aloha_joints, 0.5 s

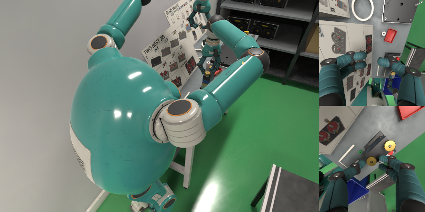R joints 105 22 -75 72 97 -90 90, 474 70 996, -1 1 -100, 95 -31 -1, 31, tips 0 -25 145, 12 24 146, -12 24 147. L joints 118 53 -100 55 -62 93 -45, 587 263 1111, -2 0 -100, 37 -93 0, 22, tips 0 20 129, 12 -19 130, -12 -19 130. Torso joints 476. Base. Camera -222 -502 1619, 40 59 -70, 80 -60 -4
[2.053, 0.932, -1.746, 0.967, -1.087, 1.626, -0.783, 0.17, 0.000, 0.020, 0.129, 0.012, -0.019, 0.130, -0.012, -0.019, 0.130, 1.840, 0.381, -1.313, 1.255, 1.693, -1.568, 1.575, 0.25, 0.000, -0.025, 0.145, 0.012, 0.024, 0.146, -0.012, 0.024, 0.147, 0.476, 0.000, 0.000, 0.000]

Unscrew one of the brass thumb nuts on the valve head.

[2.064, 0.940, -1.744, 0.976, -1.088, 1.628, -0.778, 0.18, 0.000, 0.020, 0.129, 0.012, -0.018, 0.130, -0.012, -0.018, 0.130, 1.870, 0.382, -1.371, 1.253, 1.732, -1.523, 2.671, 0.25, 0.000, -0.025, 0.145, 0.012, 0.024, 0.146, -0.012, 0.023, 0.147, 0.474, 0.000, 0.000, 0.000]
